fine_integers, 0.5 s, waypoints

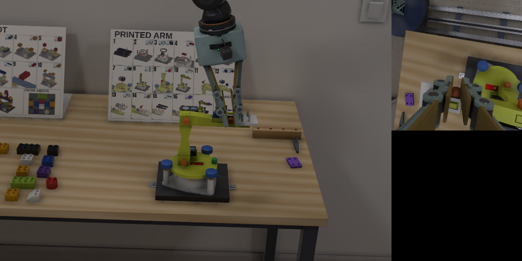R 730 -338 1038, -19 2 -98, 98 4 -19, 14. Base. Camera 836 1162 1813, -1 -88 -48, -100 -1 4
73018,-33845,103756,-20702,-21535,1713,1429,0,0,0

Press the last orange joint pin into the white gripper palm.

73062,-33963,103773,-20679,-21529,1702,31,-1,-1,-1
